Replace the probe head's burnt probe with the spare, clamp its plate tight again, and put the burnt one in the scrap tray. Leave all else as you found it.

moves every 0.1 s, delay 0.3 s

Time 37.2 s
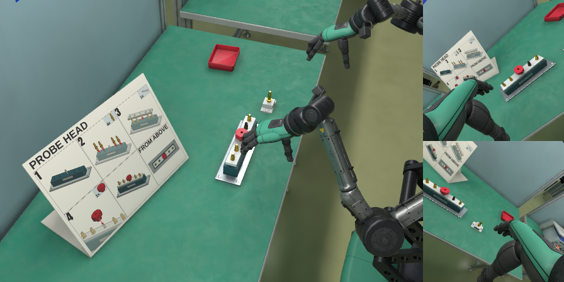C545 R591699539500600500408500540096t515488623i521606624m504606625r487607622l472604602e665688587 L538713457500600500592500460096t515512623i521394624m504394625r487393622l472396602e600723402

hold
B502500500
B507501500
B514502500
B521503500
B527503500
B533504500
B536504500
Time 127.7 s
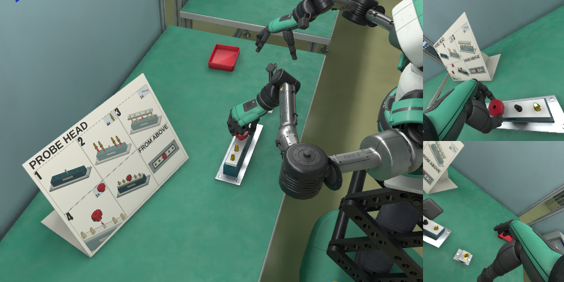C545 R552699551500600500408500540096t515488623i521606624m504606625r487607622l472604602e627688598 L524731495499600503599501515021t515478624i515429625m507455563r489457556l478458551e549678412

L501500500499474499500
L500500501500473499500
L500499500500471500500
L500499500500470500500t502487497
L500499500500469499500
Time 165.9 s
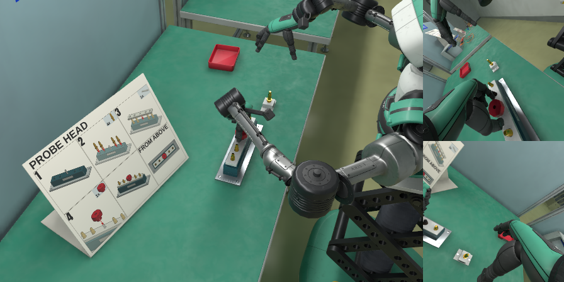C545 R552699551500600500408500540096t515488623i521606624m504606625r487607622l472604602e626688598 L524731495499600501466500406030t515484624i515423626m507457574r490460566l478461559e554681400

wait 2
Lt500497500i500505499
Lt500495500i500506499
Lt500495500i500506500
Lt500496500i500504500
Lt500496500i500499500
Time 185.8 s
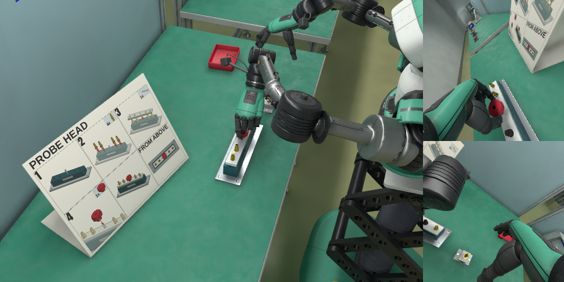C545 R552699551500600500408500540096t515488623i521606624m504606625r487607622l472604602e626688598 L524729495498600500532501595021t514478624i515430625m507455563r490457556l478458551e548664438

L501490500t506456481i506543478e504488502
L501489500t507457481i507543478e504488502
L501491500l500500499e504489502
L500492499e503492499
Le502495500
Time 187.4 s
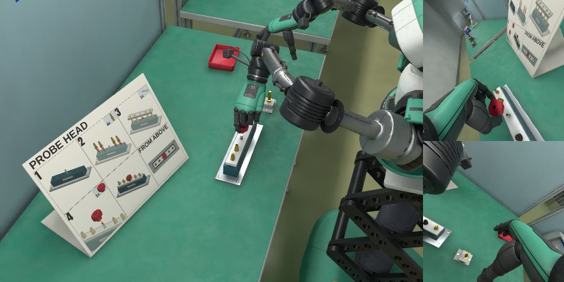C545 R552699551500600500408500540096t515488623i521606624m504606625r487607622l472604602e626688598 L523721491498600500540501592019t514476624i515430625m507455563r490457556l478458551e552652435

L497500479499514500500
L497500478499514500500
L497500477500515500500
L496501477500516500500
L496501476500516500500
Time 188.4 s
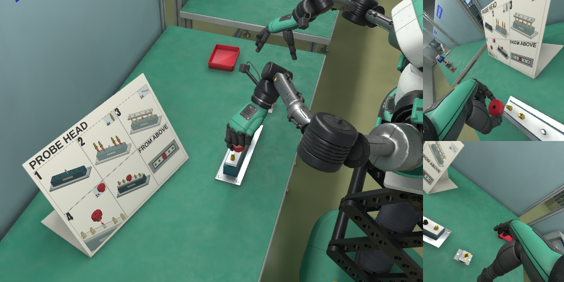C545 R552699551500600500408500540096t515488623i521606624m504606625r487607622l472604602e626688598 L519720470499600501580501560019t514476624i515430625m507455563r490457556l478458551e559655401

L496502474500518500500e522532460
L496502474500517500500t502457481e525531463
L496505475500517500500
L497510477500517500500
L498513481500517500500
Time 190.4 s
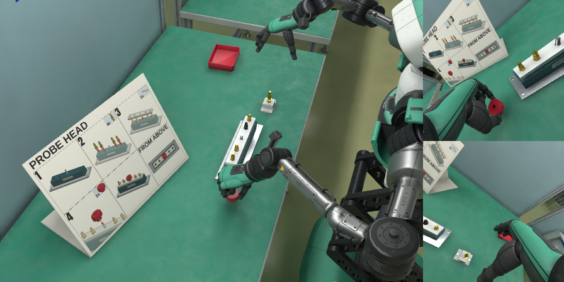C545 R552699551500600500408500540096t515488623i521606624m504606625r487607622l472604602e626688598 L515744446500600500594500467019t513476624i515429625m507455563r490457556l478458551e587686367

hold
Lt506465486i506539483m500500499
L500500500t505471490i505533487
L500501500t504475492i504529490
L500502500t502477493i505526492
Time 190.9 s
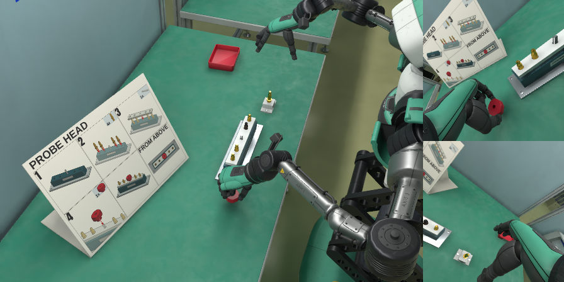C545 R552699551500600500408500540096t515488623i521606624m504606625r487607622l472604602e626688598 L515744446500600500594500467019t513475624i515429625m507455563r490457556l478458551e587686367

L500503500t501478494i504524493
L500503500t501480495i503523494
L500503500t501481495i502521494
L500503500
L500504500t501481495i502519494
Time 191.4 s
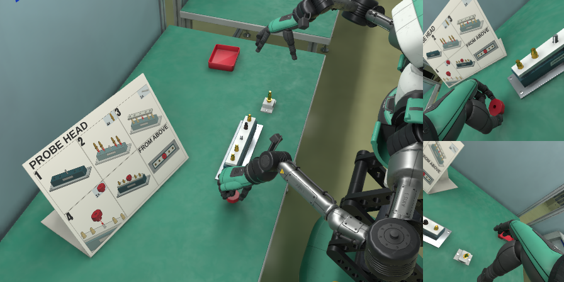C545 R552699551500600500408500540096t515488623i521606624m504606625r487607622l472604602e626688598 L515745446500600500594500467020t516477624i516429625m507455562r490457556l478458551e587686367

L500504500i503519495
L500503500t501482496
L500503500i503518495
L500500500
hold
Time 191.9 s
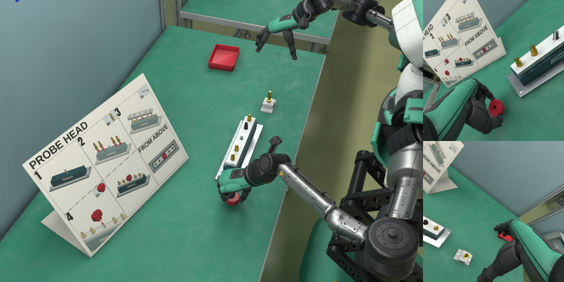C545 R552699551500600500408500540096t515488623i521606624m504606625r487607622l472604602e626688598 L515747446500600500594500467021t516478624i515430625m507455562r490457556l478458551e587686367

hold
hold
hold
hold
Lt500487497i501512497
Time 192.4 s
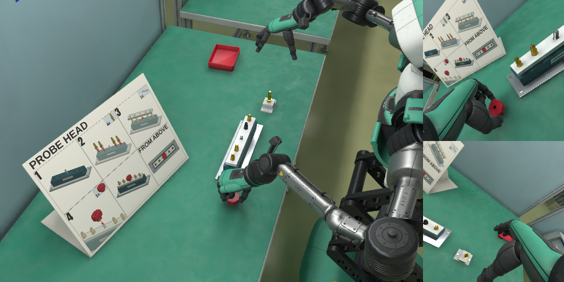C545 R552699551500600500408500540096t515488623i521606624m504606625r487607622l472604602e626688598 L515747446500600500594500467021t515479624i515430625m507455562r490457556l478458551e587686367

Lt500496499i500504499
Lt500501500i500499500
Lt500501500i500499500
Lt500502500i500498500
Lt500502500i500498500
Lt500506500i500494500m500501502r500501502l500501501
Lt500508500i500491500m500501506r500503503l500502504
Lt500506500m499500507r500502506l501503504
Lm499500506r500501505l501501505
Lm500500506
Li500499500r500500502l501501502
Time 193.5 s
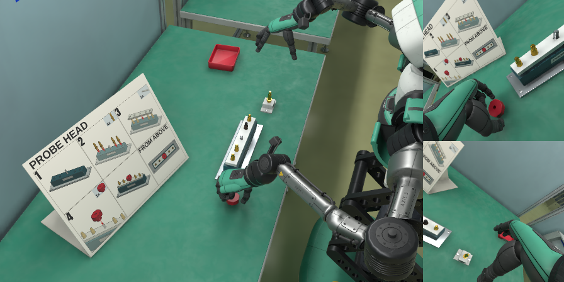C545 R552699551500600500408500540096t515488623i521606624m504606625r487607622l472604602e626688598 L515747446500600500594500467035t515488624i515419625m507456568r490459560l478461554e587686367

Lr500500502l500500502
Lm500500501r500500502l500500502
Lr500500502
hold
Lr500500501
hold
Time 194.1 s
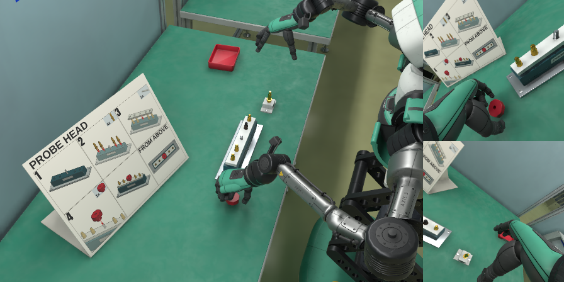C545 R552699551500600500408500540096t515488623i521606624m504606625r487607622l472604602e626688598 L515747446500600500594500467037t515489624i515418625m506456574r490460565l478461559e587686367

L500494500
L500485501
L500475501
L500468501
L501463505
L502461512
L505468525499501499500
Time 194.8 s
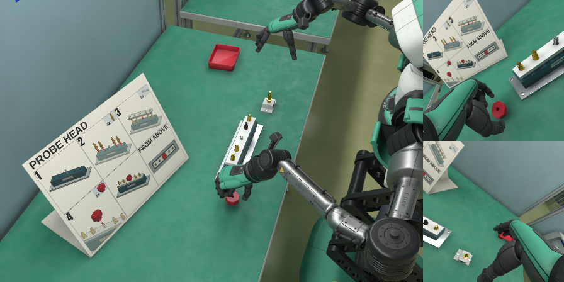C545 R552699551500600500408500540096t515488623i521606624m504606625r487607622l472604602e626688598 L515740446500600500594500467037t515489624i515418625m506456574r490460566l478461559e587686367

L507479539
L509490549
L509495553
L510497554
L510498553
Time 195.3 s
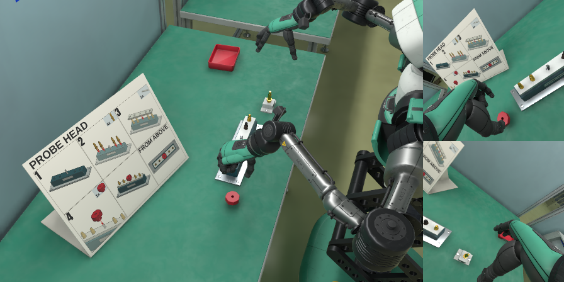C545 R552699551500600500408500540096t515488623i521606624m504606625r487607622l472604602e626688598 L517726455500600500594500466037t515489624i515418625m506456574r490460566l478461559e580680371

L509499551e469477540
L508500548
L506505540
L506514531
L503520518
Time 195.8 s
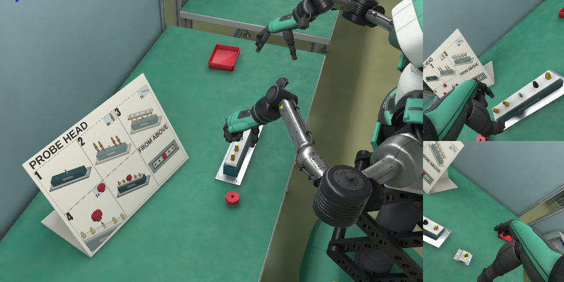C545 R552699551500600500408500540096t515488623i521606624m504606625r487607622l472604602e626688598 L522725481501600499594499466037t515489624i515418625m506456574r490460566l478461559e562668389

L501522508
L500517501
L501509500
hold
hold
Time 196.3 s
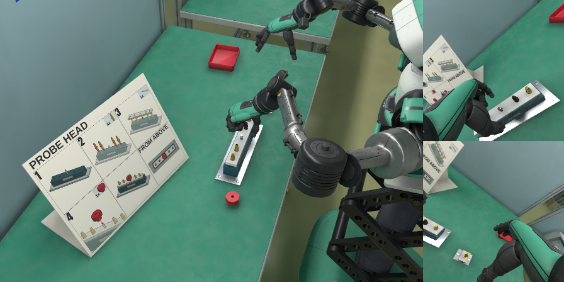C545 R552699551500600500408500540096t515488623i521606624m504606625r487607622l472604602e627688598 L524731495501600499594499466037t515489624i515418625m506456574r490460566l478461559e554667402

hold
L500501499t500496500i500503500
L500504499t500497500
L500506500t500492500i500508500m500500499r500500499l501500499
L500507500t500497500i500503500m500500501r500500501l501500501
L500507500t500494500i501506500m500500499r500500499l501500500e499500502
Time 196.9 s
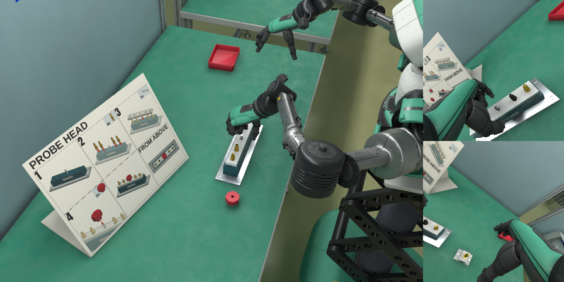C545 R552699551500600500408500540096t515488623i521606624m504606625r487607622l472604602e627688598 L524734495500600500594500466036t515488624i515418625m506456574r490460566l478461559e554668402

L500508500500500501500t500501500i500499500m500500501r500500501l500500501e499500502
L499506500e499501502
L500505500e499503501
hold
hold
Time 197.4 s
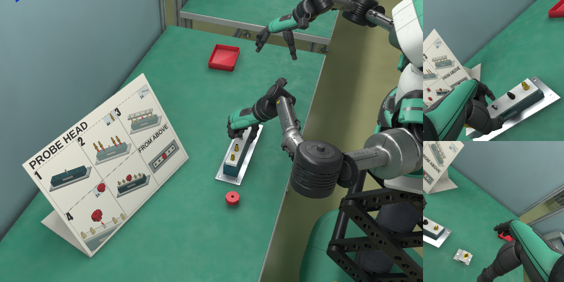C545 R552699551500600500408500540096t515488623i521606624m504606625r487607622l472604602e626688598 L524738495500600500594500466027t515482624i515425625m506456574r490460566l479461559e553669403

hold
L500500500
hold
Lt500495500i500505500
hold
Lt500495500i500505500
